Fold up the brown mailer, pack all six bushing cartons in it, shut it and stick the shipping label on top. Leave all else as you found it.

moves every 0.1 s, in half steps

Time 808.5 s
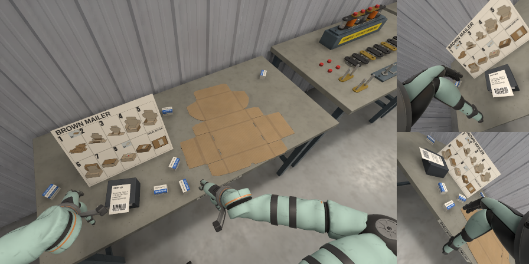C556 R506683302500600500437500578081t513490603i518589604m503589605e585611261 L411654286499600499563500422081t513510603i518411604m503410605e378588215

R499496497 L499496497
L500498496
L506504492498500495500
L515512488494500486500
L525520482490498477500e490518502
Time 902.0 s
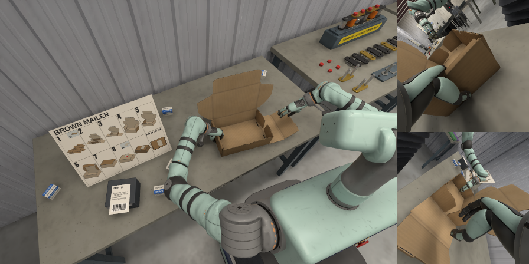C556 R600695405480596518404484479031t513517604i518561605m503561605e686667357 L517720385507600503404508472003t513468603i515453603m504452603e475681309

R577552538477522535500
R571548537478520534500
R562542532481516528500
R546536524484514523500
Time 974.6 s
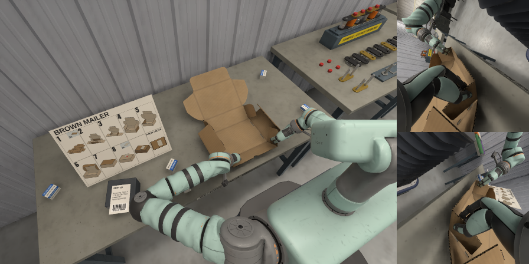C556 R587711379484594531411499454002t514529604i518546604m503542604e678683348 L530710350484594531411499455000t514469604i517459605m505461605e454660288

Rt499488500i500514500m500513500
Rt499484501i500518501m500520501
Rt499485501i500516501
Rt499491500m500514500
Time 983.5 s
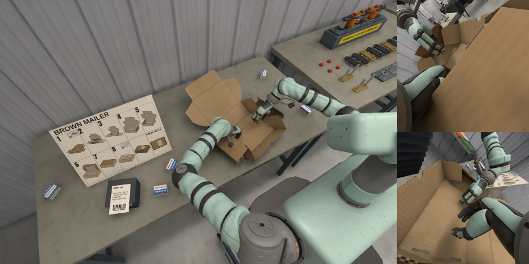C556 R572707407500600500410500456025t513521605i518558605m504558606e654673385 L540721388500600501419500441027t513481605i518440606m504442605e484664313

R489498490 L488504492500504500500i500500501 B498486508
R489496490500504500500 L487504491500504500500 B498486508
R489496490 L487504491500504500500t500498500i500501500 B499485508
R488498489500504500500 L485504490 B499485509
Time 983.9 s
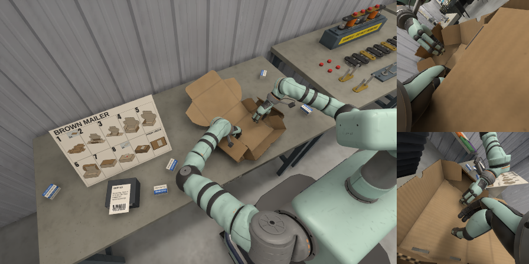C556 R572707408500600500410500456025t513521605i518558605m504558606e656674389 L540721388500600501419501441026t513480605i518441606m504442605e487664312

R488498489 L484504492499504502500 B498484509
R489498487502504501500 L484504492 B498484509
R489496487 L485504490500504500500t499500500 B498484509
R488496489500504500500 L485504490500506500500 B498483510
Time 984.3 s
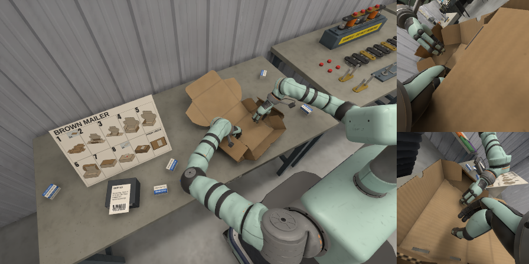C556 R572707408500600500410500456025t513521605i518558605m504558606e658675393 L540721388499600501419500441026t513480605i518441605m504442605e492664310

R488498489 L485504490 B499483510
R489498487500504500500 L485504490500504500500i500501500 B499484509
R486498488500504500500 L484504492500504500500 B498484509
R487496486500504500500 L484504492500504500500i499500500 B498483510
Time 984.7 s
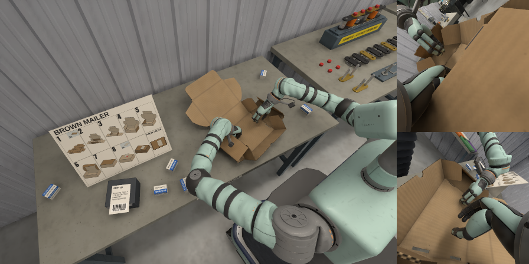C556 R572707408500600500410500456025t513521605i518558605m504558606e660676398 L540721388499600501419500441026t513481605i518442605m504442605e496664308

R489496487500504500500 L485504490500504500500t499498500 B498483510
R489498490499504502500 L484504492500504500500 B498484509
R488498489499504502500 L484504492500504500500 B499484509
R488498489500504500500 L484504492500504500500 B499484509
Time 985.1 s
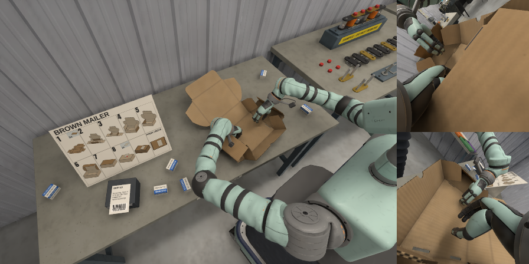C556 R573707408499600500410499456025t513521605i518558605m504558606e662677403 L540721388499600501419500441026t512481605i517442605m504442605e501664307

R489498490 L486504493500504500500t500498499 B498485508
R489498490500502500500 L486504493500504500500t500497499 B498486508
R489498490500504500500 L487504491 B499486508
R489496490500504500500 L488504492500504500500 B499486508
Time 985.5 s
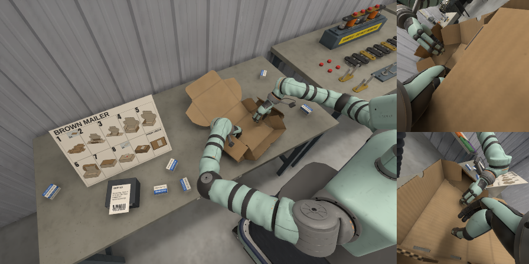C556 R573707408500600500410499456025t513521605i518558605m504558606e663677407 L540721389499600501419500441024t513479604i517443605m504442605e505664306

R489496490 L488504492t500501500i501499500 B498486508
R491498491502502501500 L488502492500502500500 B498487507
R492498489500504500500 L490502493500504500500 B499489507
R492496489500504500500 L490502493t500501501i500497501 B499490506
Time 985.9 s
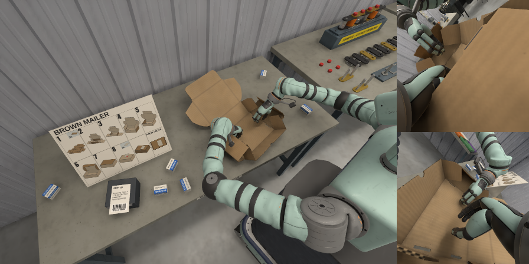C556 R573707408500600500410499456025t513521605i518558605m504558606e663677411 L541721389499600501419500441024t513479604i518443605m504442605e509665306

R491496491 L488502492500502500500 B499490506
R493498492500502500500 L490502493 B499490506
R494498495 L492504494500502500500 B499491505
R496498495500502500500 L494504495t500503500 B499493504
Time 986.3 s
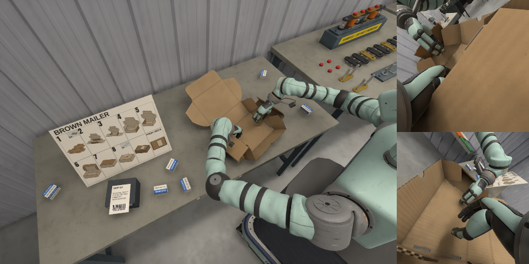C556 R573707408499600500410499456025t513521605i518558605m504558606e664678414 L541721389500600501419500441024t512479605i518442605m504442605e513665305

R497498494 L494504495500502500500i500498500 B499494503
R497498494 L495504493t500502500 B500494503
R496496495 L497504494 B500495503
R496498498500502500500 L497504496500502500500 B500496502
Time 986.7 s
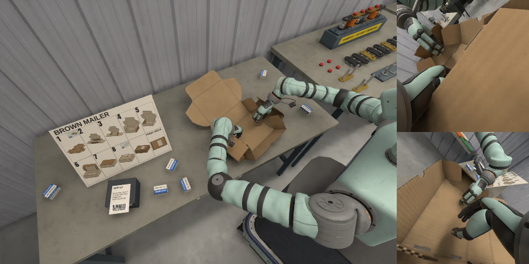C556 R573707408500600500410500456025t513521605i518558605m504558606e664678416 L541721389499600501419500441025t513480604i518442605m504442605e514665305

R499498497 L497502496
B500499501
Lt500501501
R499496497
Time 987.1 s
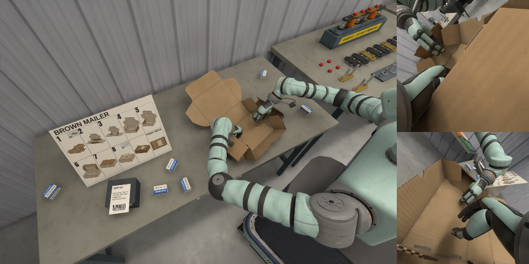C556 R573707408500600500410500456025t513521605i518558605m504558606e664678416 L541721389499600501419500441026t513480604i518441605m504442605e515665305

hold
hold
R500498500500498500500 L501498498i500501500
R501498512504484502500 L501496498495500504500
R501498523508468506500 L501496498491500509500
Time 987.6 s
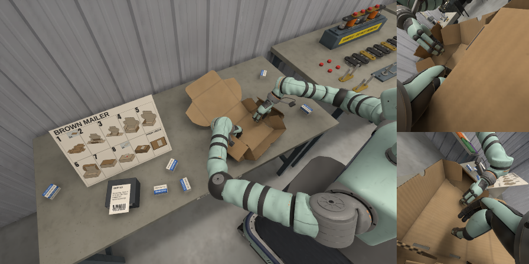C556 R573707409499600501413500451025t513521605i518558605m504558606e663677416 L541721389498600499419498441027t513480605i518441605m504442605e515664306

R501496528510460507500 L504496500488500514500i500501500
R503496529509462505500 L504496502484500519500t500499499
R516498526505478503500 L504496502481500519500
R527498525 L504496502481500519500
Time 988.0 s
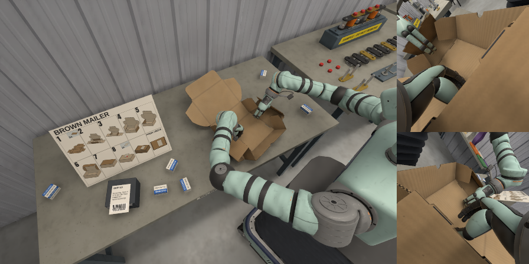C556 R574707416494600506428499431025t513521605i518558605m504558606e662675417 L541720389486598488421481442026t513480605i518442605m504442605e516659313

R533500528 L504498500485500517500
R534504531 L503498499488500514500
R530510529 L501498498491500509500
R524512524 L501500498495500504500
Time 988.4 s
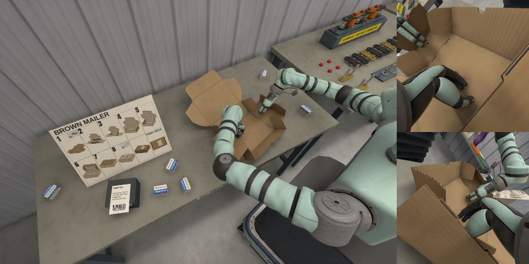C556 R581708423494600506428499431025t513521605i518558605m504558606e668675418 L541720390476594478423467445025t513480604i518442605m504442605e519655318

R520516517
R515516510
R502504501t500499500
R492492494
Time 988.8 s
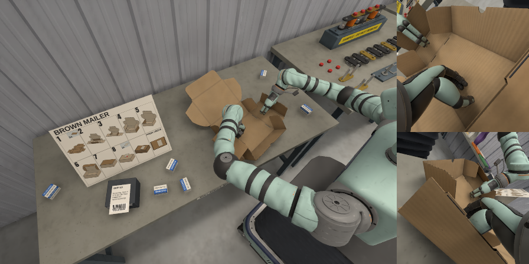C556 R584711426494600506428499431025t513521605i518558605m504558606e670676417 L541720390475594477424466445025t513480604i518443605m504442605e519655319

R484482487 Li500499500
R479478484
R481480485 Li500498500
R484484487
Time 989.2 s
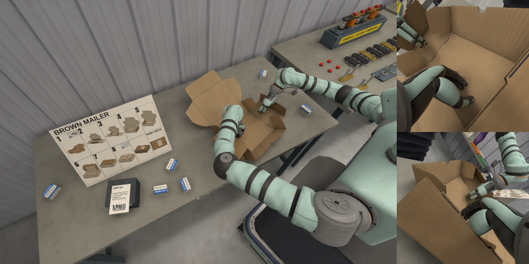C556 R580708424494600506428500431025t513520605i518558605m504558606e667674418 L541720390475594477424466445025t513480604i518442605m504442605e519655319

R491488491
Li500498501
L500498496
hold
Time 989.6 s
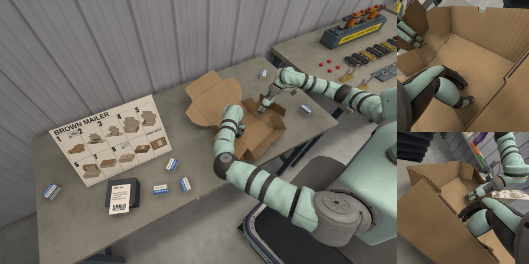C556 R579707423494600506428500431025t513520605i518558605m504558606e666674419 L541720390475594477424466445025t513480604i518442605m504442605e519655319

R497498501502500501500
R485498512508500506500
R471498526513500514500
R466498534518500518500e474516489
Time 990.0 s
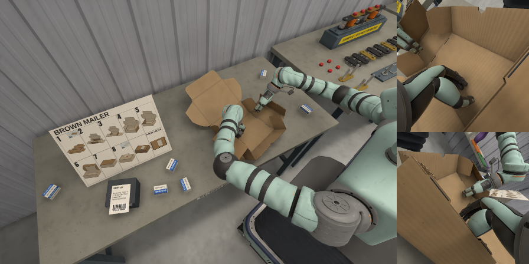C556 R574707427487598513428499431025t513520605i518558605m504558606e664675418 L541720390475594477424466445025t513480604i518442605m504442605e519655319

R465496536519500519500e475518487
R469496534519500516500
R475498526516500513500
R487498511510500507500
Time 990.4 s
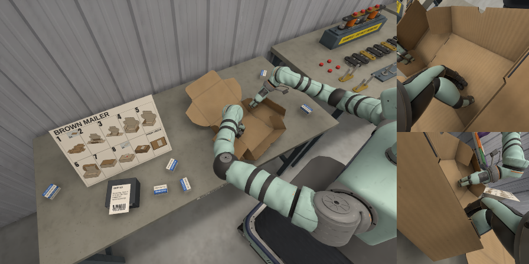C556 R568707434477594524428500431025t513520605i518558606m504558606e660678416 L541720390475594477424466445025t513480604i518442605m504442605e519655319

R496496503
Li501498500
hold
Rt500503500i500497500m500496500
Rt500506500i500494500m500494500
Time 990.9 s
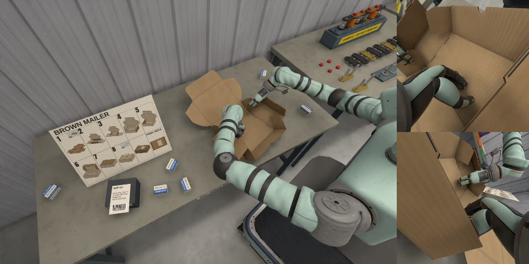C556 R568707435476594525428500431023t513521605i518557606m504557606e659678416 L541720390475594477424466445025t513480604i518442605m504442605e519655319

hold
Rt500505500i500494500m500494500 Li500498501
Rt500505500i500494500m500494500
Rt500505500i500494500m500494500
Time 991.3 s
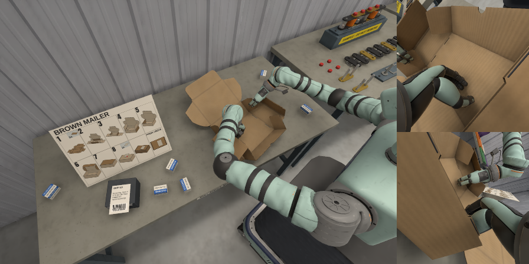C556 R568707435476594525428500431009t513527605i518549606m504549606e659678416 L541720390475594477424466445025t513480604i518442605m504442605e519655319

Rt500505500i500494500m500494500
Rt500505500i500493500m500494500
Rt500505500
Rt500503500m500498499
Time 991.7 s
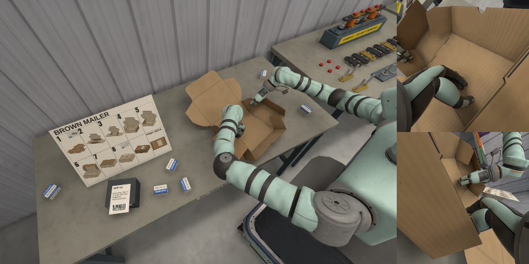C556 R568707435476594525428500431001t513531605i518544606m504544607e659678416 L541720390475594477424466445025t513480604i518442606m504442605e519655319

Rt501512496i499493497m500496497
Rt502522489i498486493m500492495
Rt504529484i498481490m500490494
hold
R500494496t503528485m502489494
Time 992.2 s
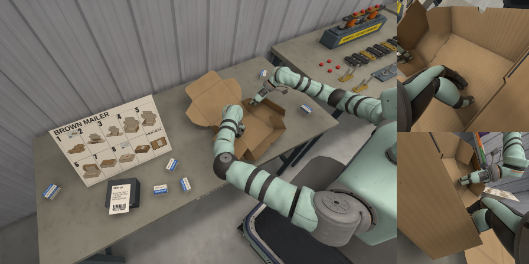C556 R568707435476594524428500431000t513533604i517542605m501543605e659678416 L541720390475594477424466445025t513480604i518442606m504442605e519655319

hold
R501494498
hold
R501496498 Li500497500
R502502496
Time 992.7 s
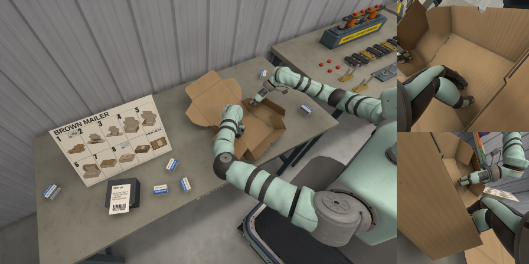C556 R568707434476594524428500431000t512533604i517542605m501543605e659678416 L541720390475594477424466445025t513480604i518442605m504442605e519655319

R503508495
R505508491498500499500
R506508488
R511508483497500496500
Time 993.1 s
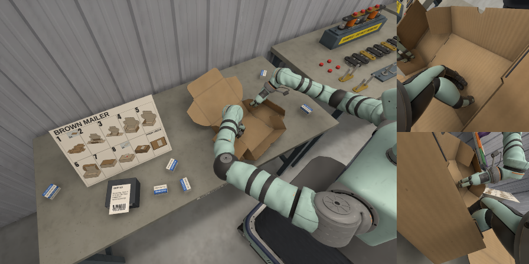C556 R569708432476594524428499431000t512533604i517542605m501543605e660678415 L541720389475594477424467445026t513480604i518441605m504442605e519655319

R515512481496500495500
R516516479494500495500 Li500498500
R514518478494500495500
R510514485
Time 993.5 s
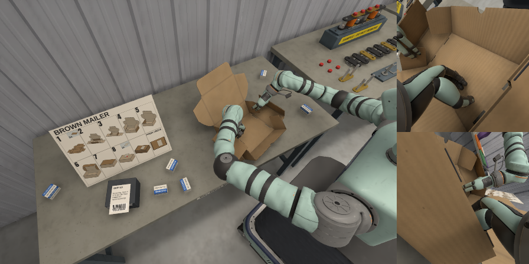C556 R572710428479595521428499431000t512533604i517542605m501542604e663680415 L541720389475594477424467445026t513480604i517441605m504442605e519655319

hold
Li501499501
hold
R502506496
R507512490497500496500 L499490497
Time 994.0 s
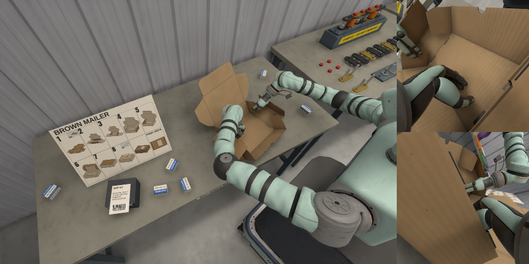C556 R572710428479596521428499431000t512533604i517542605m501542604e664680415 L541720389475594477424467445025t513480604i518442605m504442605e519655319

R515518485496500495500 L502474496
R514518487i499481490m503491495 L514446494i500501500
R512516490 L527422491
R510514489499500497500 L541414490505498496500
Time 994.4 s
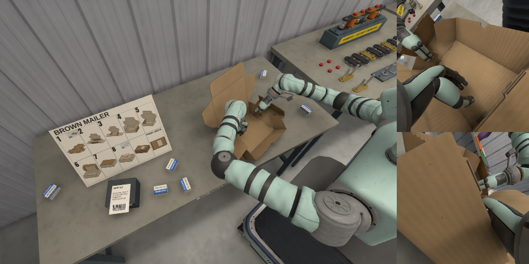C556 R574713425480596519428499431000t512533604i517543605m504543605e666681414 L544710388475594478424466445026t513480604i518441606m504442605e517649318

R510514489m500491497 L557416489509494491500
R511518488 L572426483517488484500
R512522486 L583442475523486478500
R508518488 L592462471520488479500
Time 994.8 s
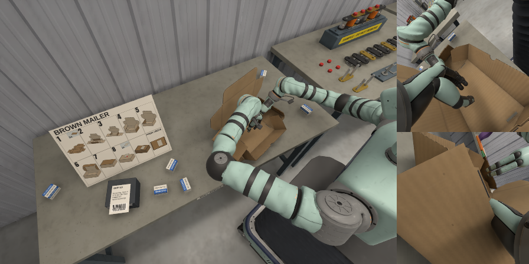C556 R577717423481596519428499431000t512533604i517543605m505543606e669683412 L560694386486598488425482436025t513480604i518442606m504442605e513643313

L597480469515490483500
R501502498498500499500 L601492471511492488500
R501502498 L602502469507496490500
Rt505528486m500490495 L596516467506496492500
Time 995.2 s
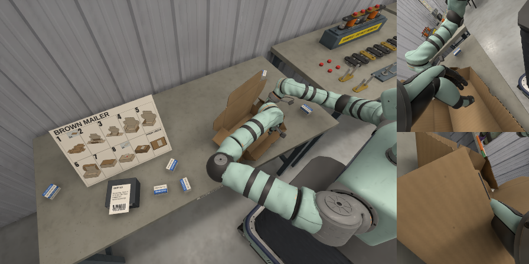C556 R577717423481596519428499431000t512533604i517543605m505543606e669684412 L582692379496600497428495430025t513480604i518442606m504442605e514645314

L586530468505496494500
L558550479505498496500
L531566489
L511562497
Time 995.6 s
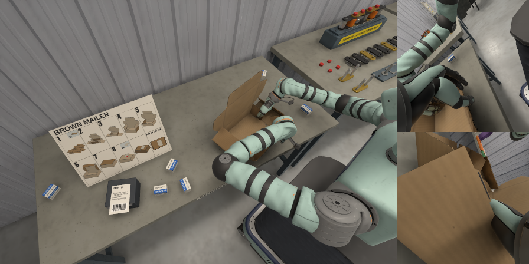C556 R577717423481596519428499431000t512533604i517542605m507543606e669684412 L595703375499600500430499429025t513480604i518442606m504442605e518655317

L498550499
Rt506528485m497490494 L496528500
L498506499
hold
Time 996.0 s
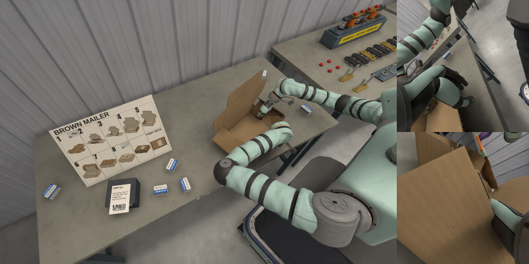C556 R577717423481596519428499431000t512533604i517542605m507543605e669684412 L595711375499600500430499429025t513480604i518442606m504442605e520661316

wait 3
L500498500
L502498501
hold
Rt507528485m497489493
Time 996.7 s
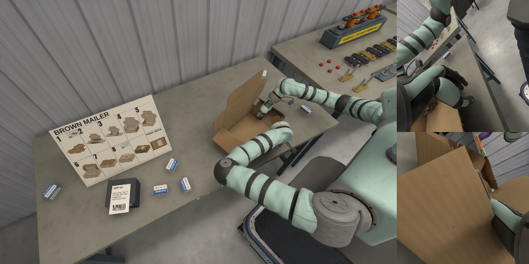C556 R577717423481596519428499431000t512533604i517542605m507543605e669684412 L595711376499600500430499429025t513480604i518442606m504442605e520661316

hold
hold
Rm499490494 L491506500503500499500
L483512502
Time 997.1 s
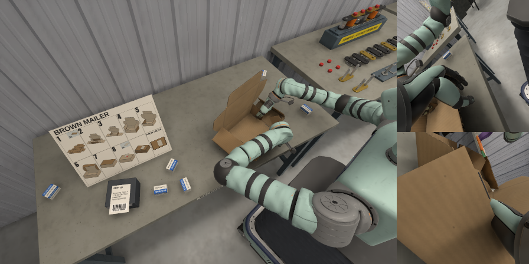C556 R577717423481596519428499431000t512533604i517542605m505543605e669684412 L595711376499600501430500429025t513480604i518442606m504442605e519661316

L481506510
L480496517
L478490520
L477490522
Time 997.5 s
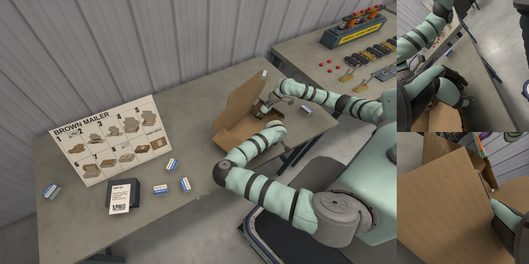C556 R577717423481596519428499431000t512533604i517543605m505543605e669684412 L590712379499600501430500429025t513480604i518442606m504442605e518660315

L477490522m499500501
L478490520
L483492516m499500501
L488496514
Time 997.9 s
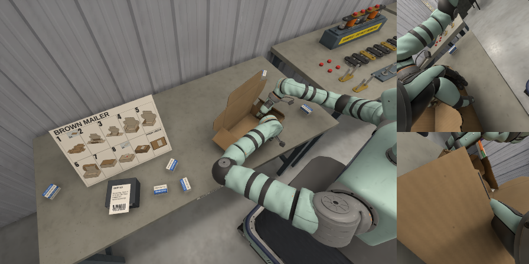C556 R577717423481596519428499431000t512533604i517543605m505543605e669684412 L586710384499600501429500429026t513480604i518442606m503441606e518658316

L490498511
L492498507
Lm500500499
hold
